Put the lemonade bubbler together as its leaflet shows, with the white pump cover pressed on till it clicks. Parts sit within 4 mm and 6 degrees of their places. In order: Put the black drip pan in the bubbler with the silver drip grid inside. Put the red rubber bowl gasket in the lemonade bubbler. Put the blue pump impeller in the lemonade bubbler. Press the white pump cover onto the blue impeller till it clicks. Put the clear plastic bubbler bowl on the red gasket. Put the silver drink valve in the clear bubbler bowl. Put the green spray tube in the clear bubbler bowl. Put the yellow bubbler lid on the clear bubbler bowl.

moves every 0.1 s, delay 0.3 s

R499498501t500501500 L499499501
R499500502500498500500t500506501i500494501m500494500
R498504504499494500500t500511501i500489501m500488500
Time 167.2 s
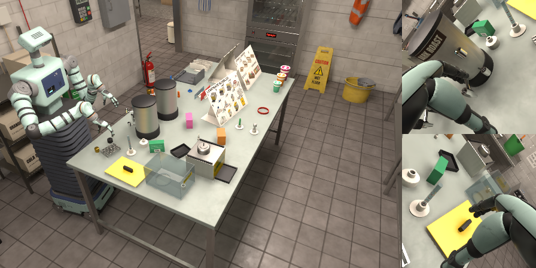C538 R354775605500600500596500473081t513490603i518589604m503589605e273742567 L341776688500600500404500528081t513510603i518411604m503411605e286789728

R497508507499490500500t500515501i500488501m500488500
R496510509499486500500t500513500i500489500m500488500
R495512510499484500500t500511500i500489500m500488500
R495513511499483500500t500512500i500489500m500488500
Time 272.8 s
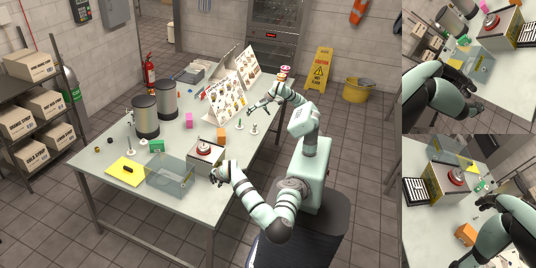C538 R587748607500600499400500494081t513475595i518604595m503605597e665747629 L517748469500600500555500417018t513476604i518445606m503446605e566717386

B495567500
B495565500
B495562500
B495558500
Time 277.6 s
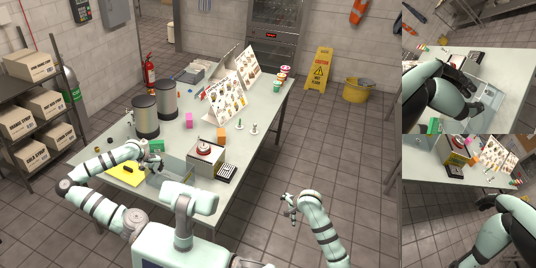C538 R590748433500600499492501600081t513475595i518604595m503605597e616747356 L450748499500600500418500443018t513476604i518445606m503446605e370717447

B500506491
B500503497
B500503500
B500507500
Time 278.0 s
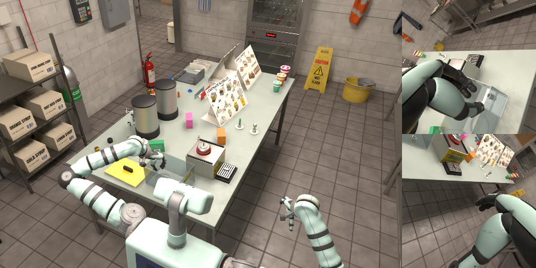C538 R588748430500600499496501600081t513475595i518604595m503605597e610747352 L451748502500600500416500446018t513476604i518445606m503446605e368717454

B500511500
B500516501
B500521501
B500525500
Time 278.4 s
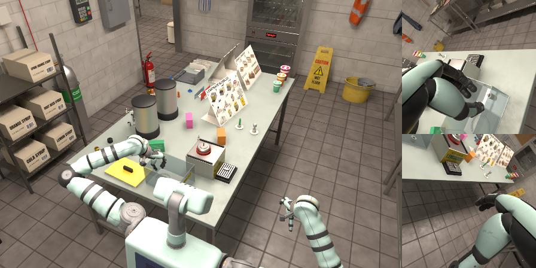C538 R587748431499600500496500600081t513475595i518604595m503605597e607747353 L450748502500600500416500446018t513476604i518445606m503446605e366717456

B499529500
B499533501
B500537501
B500541500
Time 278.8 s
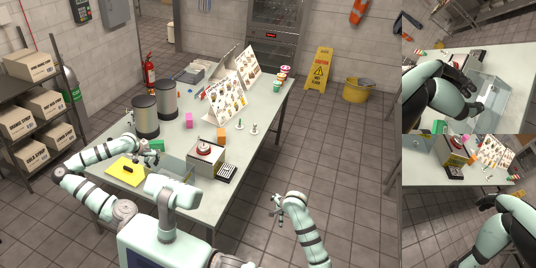C538 R577748436499600499496501600081t513475595i518604595m503605597e598747358 L439748508500600500416500446018t513476604i518445606m503446605e356717461

B499545500
B499548501
B500552501
B500555501
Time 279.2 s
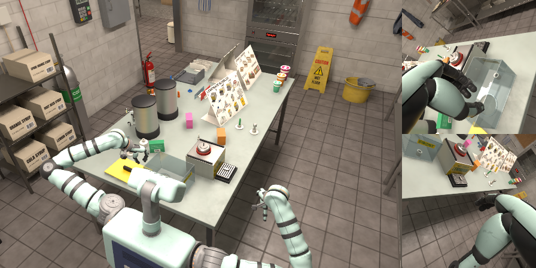C538 R561748445499600499496501600081t513475595i518604595m503605597e581747366 L423748516500600500416500446018t513476604i518445606m503446605e339717469

B499557501
B499560501
B500563500
B500565500
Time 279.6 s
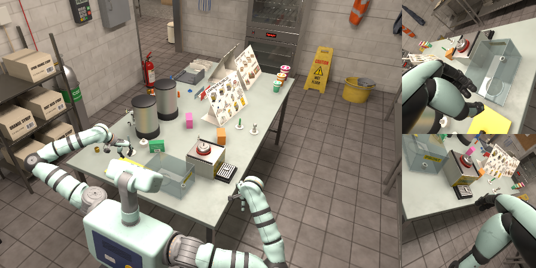C538 R538748456499600499495501600081t513475595i518604595m503605597e560747378 L401748527500600500416500446018t513476604i518445606m503446605e318717479

B499567501
B499569501
B499570501
B499571501
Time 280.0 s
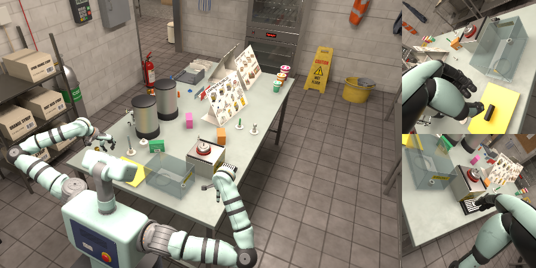C538 R512748469499600499495501600081t513475595i518604595m503605597e534747391 L375748540500600500416500445018t513476604i518445606m503446605e291717492

B499572501
B499573501
B500573501
B500573501
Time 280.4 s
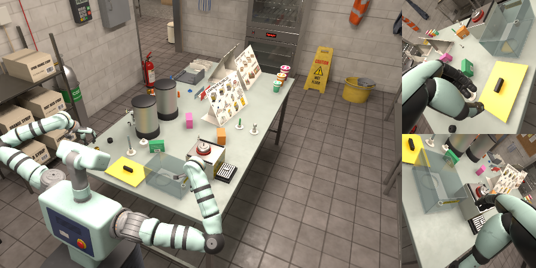C538 R483748484500600499495501600081t513475595i518604595m503605597e505747405 L345748553500600500416500445018t513476604i518445606m503446605e263717506

B499573501
B499573501
B499572501
B499571501
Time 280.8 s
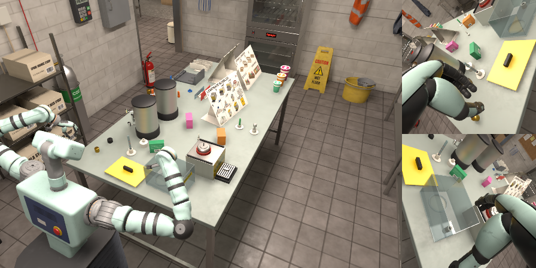C538 R454748499500600499495501600081t513475595i518604595m503605597e476747420 L316748568500600500417500445018t513476604i518445606m503446605e233717520

B499569501
B500568501
B500566501
B499564500
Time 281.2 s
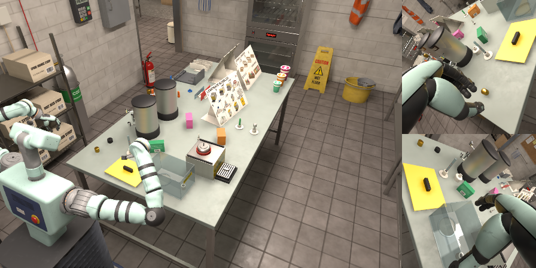C538 R425748513500600499494501600081t513475595i518604595m503605597e447747435 L286748582500600500417500445018t513476604i518445606m503446605e204717534

B499561500
B499559501
B500556501
B500553501
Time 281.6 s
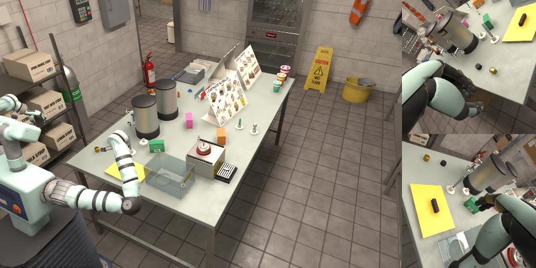C538 R399748526500600499494501600081t513475595i518604595m503605597e422747448 L260748595500600500417500445018t513476604i518445606m503446605e178717546

B499550501
B499547500
B500543500
B500539501
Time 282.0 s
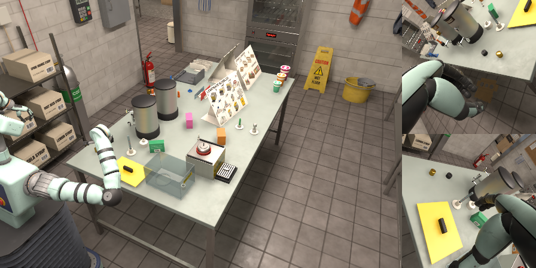C538 R377748537500600499494501600081t513475595i518604595m503605597e400747459 L238748605500600500417500444018t513476604i518445606m503446605e156717556

B500536501
B500532500
B499527500
B499523500
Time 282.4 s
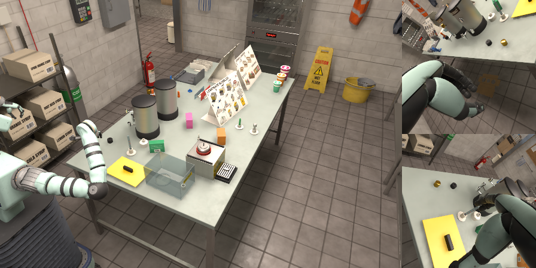C538 R360748545500600499494501600081t513475595i518604595m503605597e384747467 L222748613500600500417500444018t513476604i518445606m503446605e140717564

B500519500
B500514500
B500509500
B500505500
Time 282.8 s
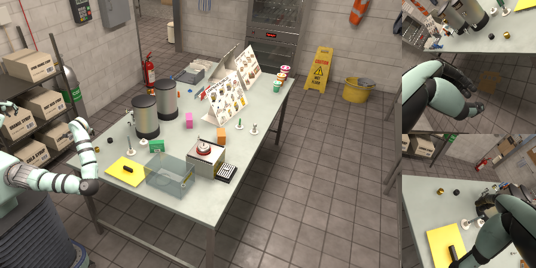C538 R351747549500600499494501600081t513475595i518604595m503605597e374747471 L212748617500600500417500444018t513476604i518445606m503446605e130717569

B500503499
B500504495
B500508488
B500514481
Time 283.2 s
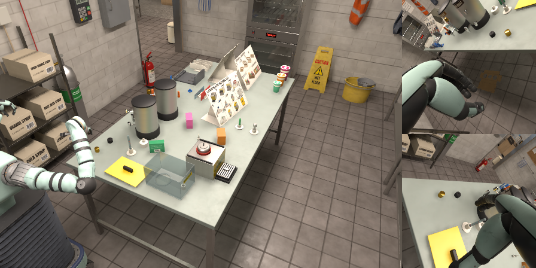C538 R349748550499600499494501600081t513475595i518604595m503605597e371747472 L210748619500600500417500444018t513476604i518445606m503446605e128717570

B500520475
B500524468
B500529462
B500533457
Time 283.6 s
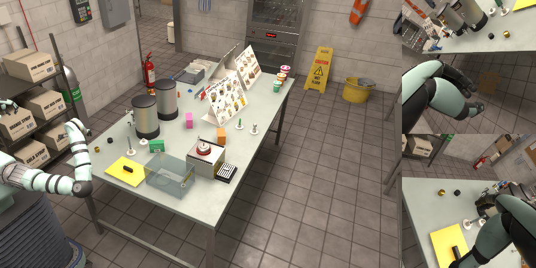C538 R346748546499600500499500600081t513475595i518604595m503605597e364747468 L212748622500600500414500449018t513476604i518445606m503446605e126717579

B501537451
B501542445
B501546440
B502549436
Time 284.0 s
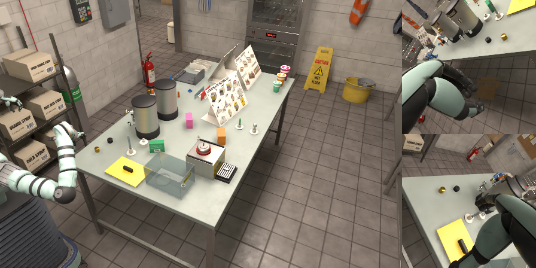C538 R339748538499600500513500599081t513475595i518604595m503605597e346747458 L215748631500600500408500461018t513476604i518445606m503446605e125717600

B502551432
B502554429
B503557426
B503559423
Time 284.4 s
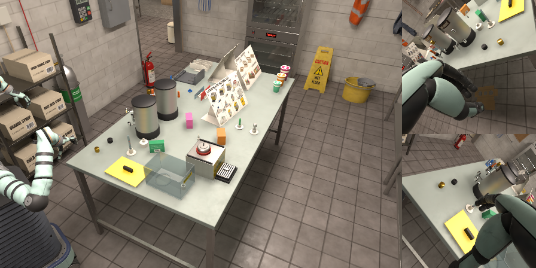C538 R324748527499600500535500594081t513475595i518604595m503605597e317747448 L224748646500600500402500483018t513476604i518445606m503446605e129717631

B503560421
B503561419
B503562418
B503563418
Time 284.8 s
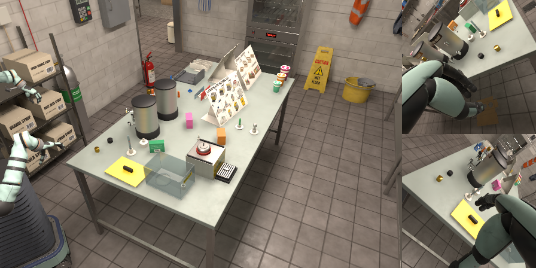C538 R305748520499600500556500583081t513475595i518604595m503605597e281747444 L238748659500600500400500507018t513476604i518445606m503446605e141717667

B503562418
B504561419
B504561421
B503559422
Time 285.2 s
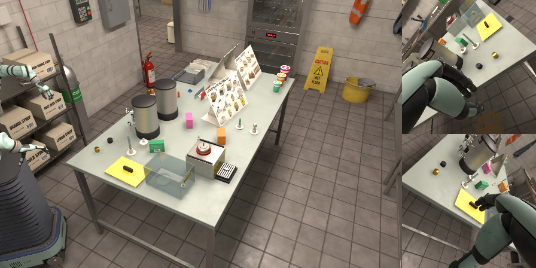C538 R287748517499600500573500568081t513475595i518604595m503605597e242747449 L252748667500600500404500529018t513476604i518445606m503446605e163717700

B502557424
B502555427
B502553431
B502550435
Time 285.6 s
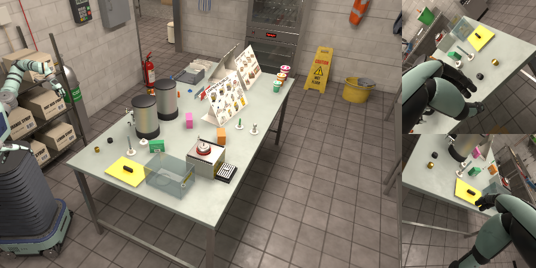C538 R268748518499600500588501548081t513475595i518604595m503605597e207747464 L270748673500600500414500551018t513476604i518445606m503446605e192717726

B502546439
B501543444
B501539449
B501535454
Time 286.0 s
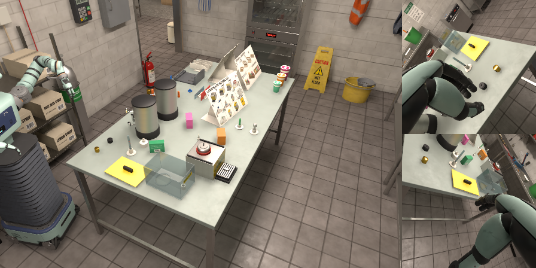C538 R252748523499600500596501529081t513475595i518604595m503605597e181747482 L286748674500600500427500568018t513476604i518445606m503446605e220717742

B501530460
B500526466
B500521472
B500516479
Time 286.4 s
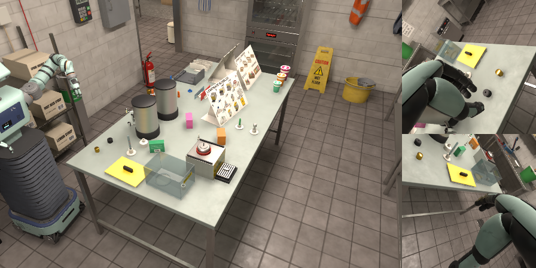C538 R241748528499600500599501515081t513475595i518604595m503605597e165747498 L297748673500600500437500578018t513476604i518445606m503446605e241717750

B500511486
B500506492
hold
hold
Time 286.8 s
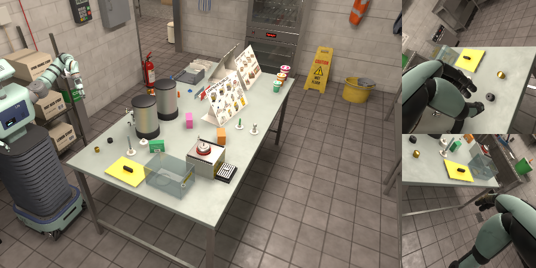C538 R236748531499600500600501508081t513475595i518604595m503605597e159747507 L303748671500600500443500582018t513476604i518445606m503446605e252717752

hold
hold
hold
hold
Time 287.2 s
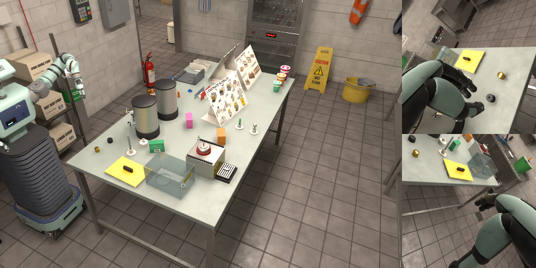C538 R236748531499600501600501508081t513475595i518604595m503605597e158747507 L302748671500600500443500582018t513476604i518445606m503446605e253717752

B499505500
B497514499
B495524499
B493533499
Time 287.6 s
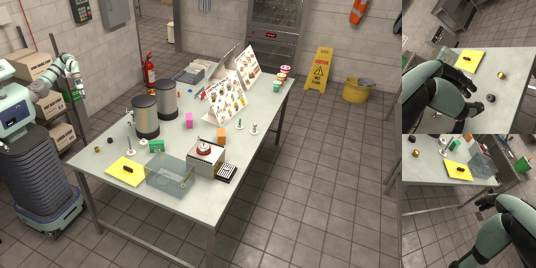C538 R236748531499600501600500508081t513475595i518604595m503605597e159747508 L303748671500600500443500582018t513476604i518445606m503446605e253717753

B491542498
B489550498
B488556498
B487560498
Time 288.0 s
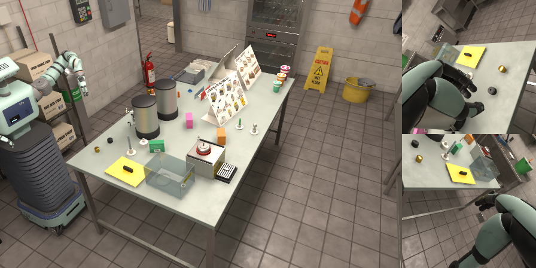C538 R239748545499600501600500507081t513475595i518604595m503605597e161747522 L306748685500600500443500582018t513476604i518445606m503446605e256716767

B487563498
B487564498
B487563498
B487560498
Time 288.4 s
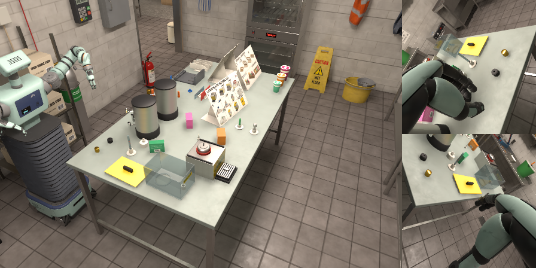C538 R245748575499600501600500506081t513475595i518604595m503605597e167747548 L314748714500600500444500583018t513476604i518445606m503446605e264717793

B488556498
B489551498
B490544498
B492535498
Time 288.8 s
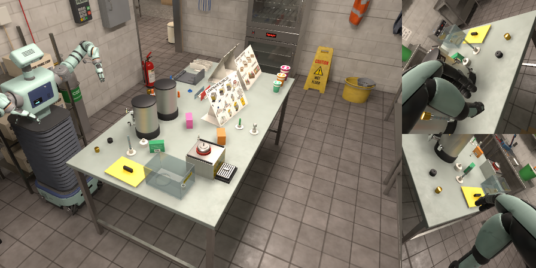C538 R252747602499600500600501506081t513475595i518604595m503605597e173747575 L321748740500600500445500583018t513476604i518445606m503446605e271717819

B495526499
B497515500
B499506500
B500504500
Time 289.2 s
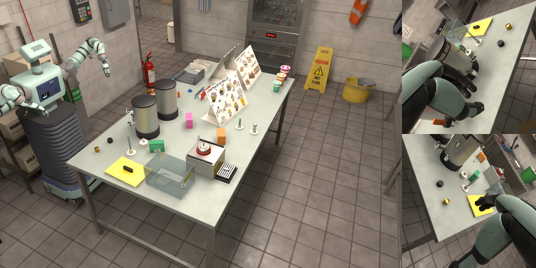C538 R255747615499600500600501505081t513475595i518604595m503605597e176748592 L324748753500600500445500583018t513476604i518445606m503446605e276717835

B500508500
B500514500
B500520500
B500526500
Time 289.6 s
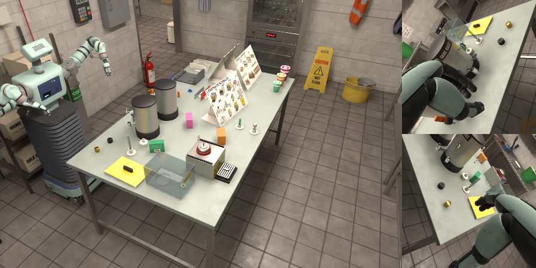C538 R255748616500600501600500505081t513475595i518604595m503605597e177747595 L325748754500600501445500583018t513476604i518445606m503446605e277717838

B500531500
B500536500
B500541500
B500546500
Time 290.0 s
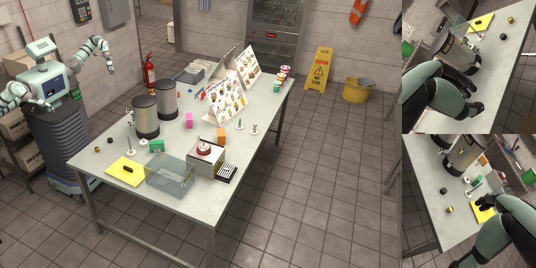C538 R261748627499600500600501505081t513475595i518604595m503605597e183747605 L330748765500600500445500583018t513476604i518445606m503446605e282717848

B500550500
B500554500
B500558500
B500561500
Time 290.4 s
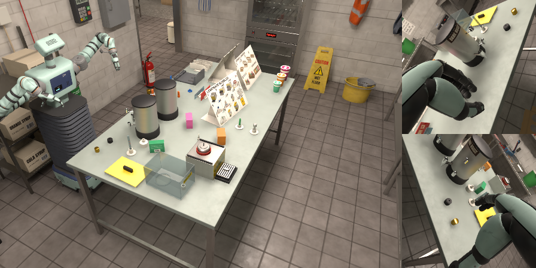C538 R269748645500600501600500505081t513475595i518604595m503605597e192747623 L339748783500600500445500583018t513476604i518445606m503446605e291717866

B500564500
B500566500
B500568500
B500570500
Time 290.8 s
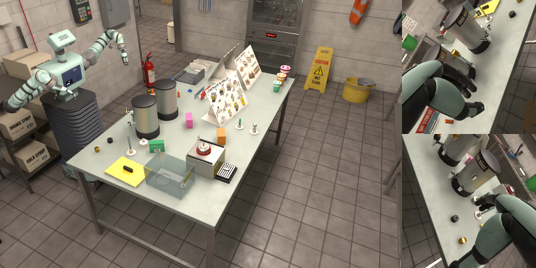C538 R283748672499600501600501505081t513475595i518604595m503605597e204747647 L353748811500600500445500583018t513476604i518445606m503446605e304717890

B500571500
B500572500
B500572500
B500571500
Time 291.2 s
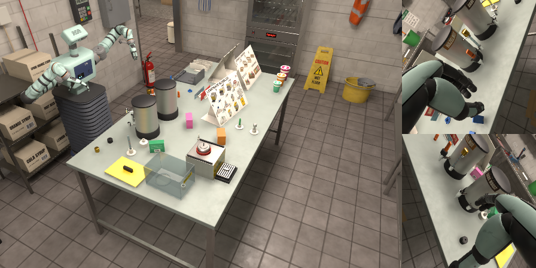C538 R298748701499600500600501505081t513475595i518604595m503605597e218747675 L367748839500600500445500583018t513476604i518445606m503446605e318717918

B500570500
B500569500
B500568500
B500566500
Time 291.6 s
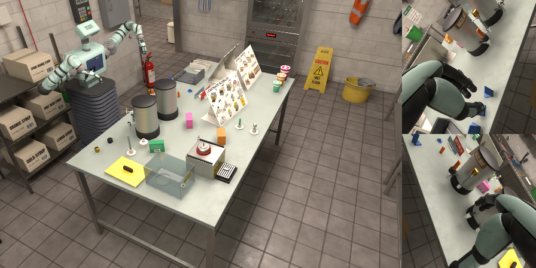C538 R312748729499600500600501505081t513475595i518604595m503605597e232747704 L382748868500600500445500583018t513476604i518445606m503446605e332717947

B500563500
B500559500
B500556500
B500552500
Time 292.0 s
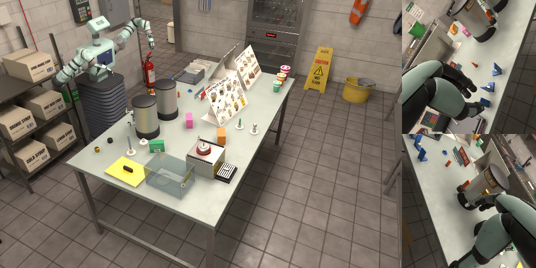C538 R324748753499600500600501505081t513475595i518604595m503605597e245747730 L393748891500600500445500583018t513476604i518445606m503446605e345717973

B500548500
B500544500
B500539500
B500534500
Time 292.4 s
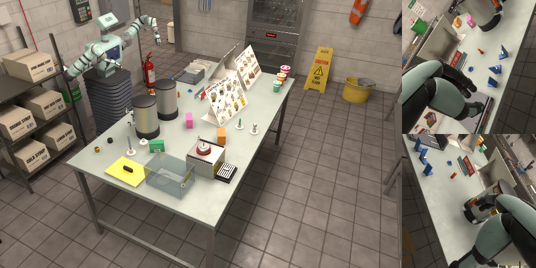C538 R336748776499600500600501505081t513475595i518604595m503605597e256747751 L405748914500600500445500583018t513476604i518445606m503446605e356717994

B500529500
B500523499
B500517499
B500512500
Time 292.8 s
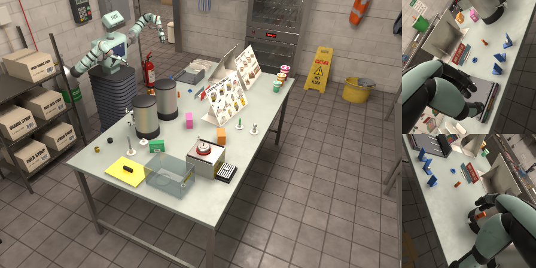C538 R342748788499600500600501505081t513475595i518604595m503605597e263747765 L411748926500600500445500583018t513476604i518445606m503446605e363717999

B500507500
B501503497
B503506487
B504513473
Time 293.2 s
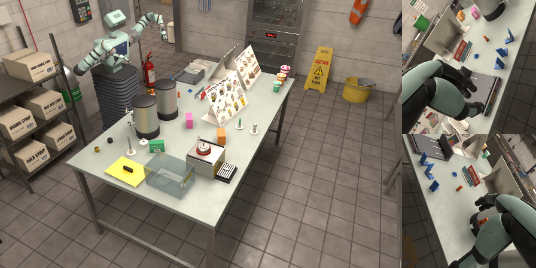C538 R344748793499600500600501505081t513475595i518604595m503605597e266747770 L414748931500600500445500584018t513476604i518445606m503446605e366717999

B506519459
B509524448
B511529439
B512532433
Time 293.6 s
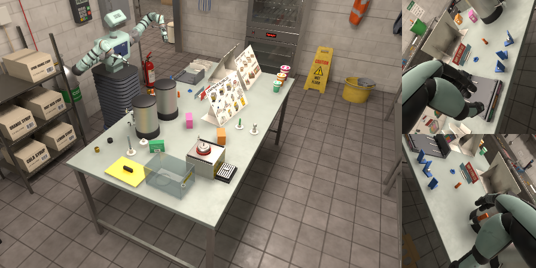C538 R338748792500600501600500497081t513475595i518604595m503605597e259747777 L419748924500600500452500588018t513476604i518445606m503446605e378717999

B512534430
B512533429
B512532432
B511529439
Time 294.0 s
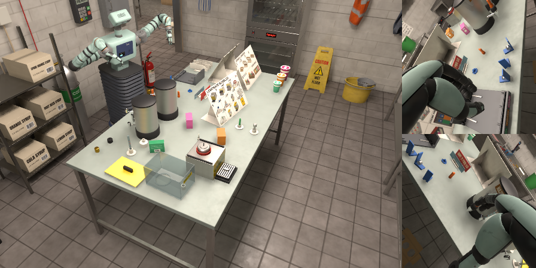C538 R327748796500600501597501477081t513475595i518604595m503605597e245747796 L432748909500600500471500596018t513476604i518445606m503446605e409717999

B509525448
B507520459
B505513472
B502506486
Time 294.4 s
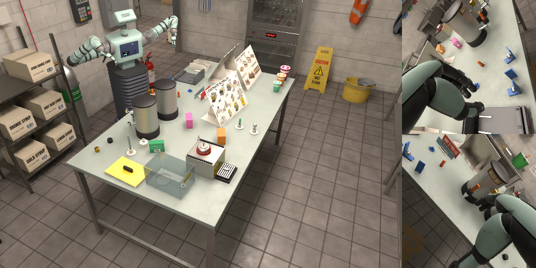C538 R316748800500600501591501459081t513475595i518604595m503605597e236747816 L441748892500600500489500599018t513476604i518445606m503446605e436717987

hold
hold
hold
hold
